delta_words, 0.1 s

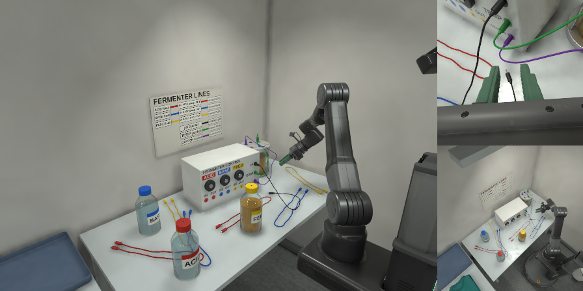R 333 588 1344, -72 68 11, 23 9 97, 27. Base. Camera 1537, -1 33 94, 100 3 0

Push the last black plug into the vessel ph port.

R right 13 down 26 tipaway 2 ccw 8 tipright 1 B500500500
